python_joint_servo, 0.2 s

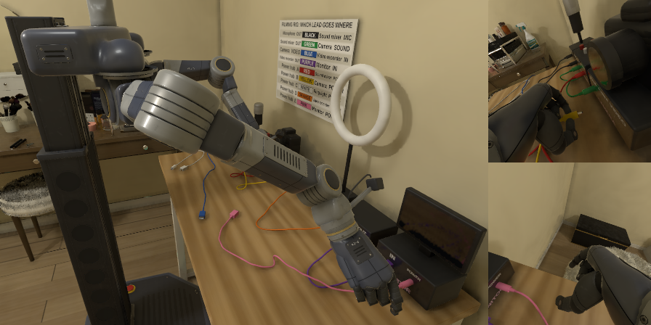R joints 72 95 -125 79 -129 50 -48, 500 -584 102, 37 1 -93, 0 -100 0, 39, tips 15 11 124, 15 86 125, 6 44 74, -10 40 66, -22 39 59. L joints -1 84 -132 67 -103 92 -3, 513 159 28, 28 20 -94, 13 -98 -16, 1, tips 17 -34 106, 18 -56 108, 7 -45 63, -10 -43 56, -22 -42 51. Torso joints 577. Base. Camera 131 -900 567, 27 87 -43, 96 -29 0
right.servo_j([1.252, 1.667, -2.183, 1.386, -2.245, 0.876, -0.845])
right.gripper.move(0.039)
right.move_thumb(0.015, 0.011, 0.124)
right.move_index(0.015, 0.086, 0.125)
right.move_middle(0.006, 0.044, 0.074)
right.move_ring(-0.010, 0.040, 0.066)
right.move_little(-0.022, 0.039, 0.059)
left.servo_j([-0.015, 1.469, -2.307, 1.176, -1.805, 1.609, -0.046])
left.gripper.move(0.001)
left.move_thumb(0.017, -0.034, 0.106)
left.move_index(0.018, -0.056, 0.108)
left.move_middle(0.007, -0.045, 0.063)
left.move_ring(-0.010, -0.043, 0.056)
left.move_little(-0.022, -0.042, 0.051)
torso.move(0.577)
base.move(0.000, 0.000, 0.000)

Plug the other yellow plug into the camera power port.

right.servo_j([1.251, 1.676, -2.182, 1.444, -2.259, 0.915, -0.804])
right.gripper.move(0.024)
right.move_thumb(0.015, 0.021, 0.124)
right.move_index(0.015, 0.074, 0.125)
right.move_middle(0.007, 0.044, 0.074)
right.move_little(-0.021, 0.039, 0.059)
left.gripper.move(0.000)
left.move_thumb(0.017, -0.040, 0.104)
left.move_index(0.019, -0.051, 0.105)
left.move_ring(-0.011, -0.043, 0.056)
left.move_little(-0.021, -0.042, 0.052)
